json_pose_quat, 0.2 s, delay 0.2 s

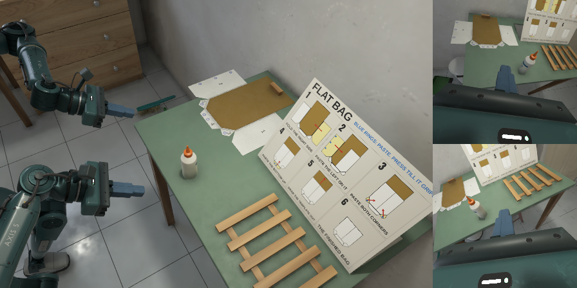R 575 -147 184, 87 0 -50, 0 -100 0, 0. L 575 108 185, 87 0 -50, 0 -100 0, 0. Base. Camera 653 -549 837, 16 60 -79, 97 -24 1
{"right": {"position": [0.575, -0.147, 0.184], "rotation": [0.001, 0.865, -0.001, 0.501], "gripper": 0.000}, "left": {"position": [0.575, 0.108, 0.185], "rotation": [0.000, -0.865, 0.002, -0.501], "gripper": 0.000}, "base": [0.000, 0.000, 0.000]}

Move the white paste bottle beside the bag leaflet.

{"right": {"position": [0.576, -0.147, 0.184], "rotation": [0.001, 0.865, 0.000, 0.501]}, "left": {"position": [0.576, 0.108, 0.185], "rotation": [0.000, -0.866, 0.001, -0.501]}, "base": [0.058, -0.013, 0.067]}
